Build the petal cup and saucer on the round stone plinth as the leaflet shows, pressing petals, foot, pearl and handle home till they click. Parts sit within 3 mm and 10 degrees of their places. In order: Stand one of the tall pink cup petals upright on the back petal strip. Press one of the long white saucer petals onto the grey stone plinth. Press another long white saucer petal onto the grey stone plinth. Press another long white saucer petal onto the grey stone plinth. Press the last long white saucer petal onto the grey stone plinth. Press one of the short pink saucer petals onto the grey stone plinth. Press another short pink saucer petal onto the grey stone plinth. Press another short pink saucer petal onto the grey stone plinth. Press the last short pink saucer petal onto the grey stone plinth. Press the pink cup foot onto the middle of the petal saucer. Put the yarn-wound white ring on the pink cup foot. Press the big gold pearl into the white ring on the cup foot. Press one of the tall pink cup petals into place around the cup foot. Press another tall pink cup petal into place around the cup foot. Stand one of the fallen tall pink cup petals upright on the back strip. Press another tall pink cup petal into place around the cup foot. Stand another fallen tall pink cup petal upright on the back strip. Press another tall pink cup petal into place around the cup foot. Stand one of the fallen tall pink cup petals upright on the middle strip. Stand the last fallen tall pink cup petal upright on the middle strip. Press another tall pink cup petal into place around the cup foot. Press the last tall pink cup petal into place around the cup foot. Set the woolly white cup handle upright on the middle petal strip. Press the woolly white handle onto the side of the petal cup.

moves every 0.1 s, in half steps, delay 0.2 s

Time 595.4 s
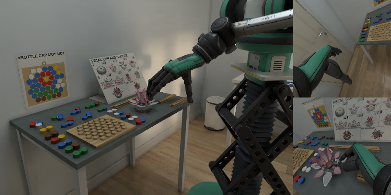C518 R506592560452566443423500564000t515537624i517553626m507544567r490541560l479540555e623525589 L518547399486599499599514508096t515512623i521394624m504394625r487393622l472396602e612481347

hold
hold
R500498503
R497498505i500496498m500500501
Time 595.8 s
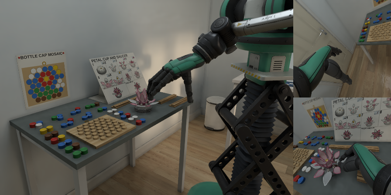C518 R506592560452567443423500564000t515537624i517553626m507544567r490541560l479540555e624525589 L518547399486599499599514508096t515512623i521394624m504394625r487393622l472396602e612481347

R497498505r500500501
R497498503t501505499
Rt501504499
Rm500500501
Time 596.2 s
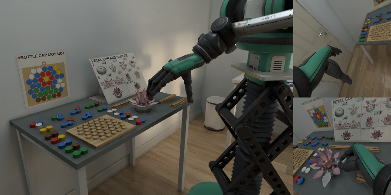C518 R506591561452566443423500564000t515537624i516554626m507544568r490541561l479540555e623525589 L518547399486599499599514508096t515512623i521394624m504394625r487393622l472396602e612481347

Rl500500501
hold
hold
hold
